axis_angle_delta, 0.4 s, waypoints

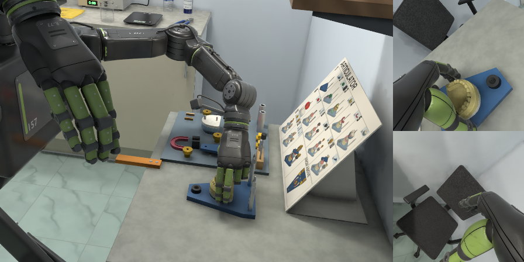R 357 -309 379, 0 0 -100, 86 -51 0, 96, tips 15 -12 123, 21 106 124, 4 106 125, -13 107 122, -28 104 102. L 508 84 40, 1 0 -100, -11 99 0, 86, tips 15 4 125, 24 -97 126, 6 -97 125, -10 -41 65, -21 -39 59. Base. Camera 583 -726 645, -16 85 -49, 97 22 7

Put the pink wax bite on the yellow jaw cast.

right position: 0.0 0.0 0.0
left position: -0.1 0.1 1.3; rotation: -0.31 0.37 0.88 0.9; gripper: 8.6; thumb: 0.0 0.0 0.0; index: 0.0 0.0 0.0; middle: 0.0 0.0 0.0; ring: 0.0 0.0 0.0; little: 0.0 0.0 0.0
base: 0.0 0.0 0.0
